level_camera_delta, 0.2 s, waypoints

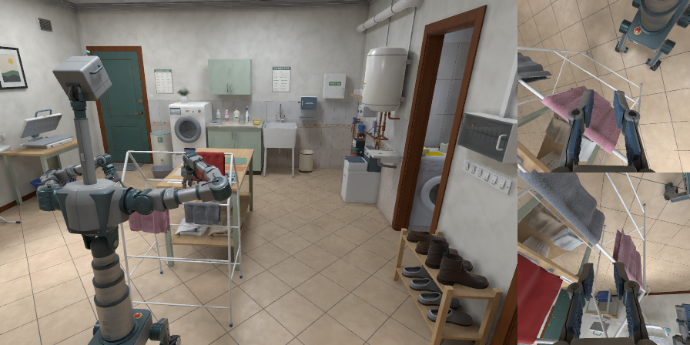R -414 620 1575, -25 88 41, -62 18 -76, 28. L -783 666 1547, 39 91 -11, -88 33 -35, 28. Base. Camera 1711, 0 32 95, 100 0 0

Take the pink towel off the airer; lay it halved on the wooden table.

R491527501507477478500 L489522508494489490500 B500500500
